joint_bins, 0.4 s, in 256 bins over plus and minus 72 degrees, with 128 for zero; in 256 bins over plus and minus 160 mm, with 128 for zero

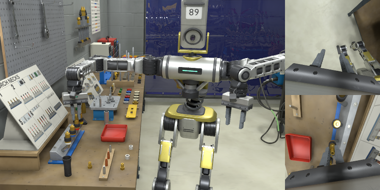R joints 89 82 -88 92 -90 91 -28, 398 -489 134, 1 0 -100, 61 -79 0, 15. L joints 126 54 -122 119 -72 79 30, 375 223 182, 0 0 -100, -46 -89 0, 47. Torso joints 381. Base. Camera 1493 156 618, -92 -27 -29, -28 96 1

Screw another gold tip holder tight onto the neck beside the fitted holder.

127 128 129 128 128 128 211 1 128 128 128 128 128 128 128 110 129 128 128 128
